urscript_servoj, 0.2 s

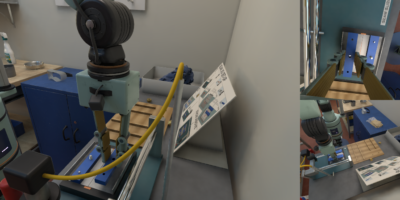R joints 3 32 113 0 35 -93, 714 -39 81, 0 0 -100, -100 0 0, 29. Torso joints 155. Camera 899 -373 439, -23 87 -44, 96 28 5
servoj([0.0577, 0.5549, 1.9784, 0.0017, 0.6115, -1.6291])
rq_move(212)
set_torso([0.155])

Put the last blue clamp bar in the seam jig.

servoj([0.0579, 0.5612, 1.9812, 0.0032, 0.6023, -1.6304])
rq_move(255)
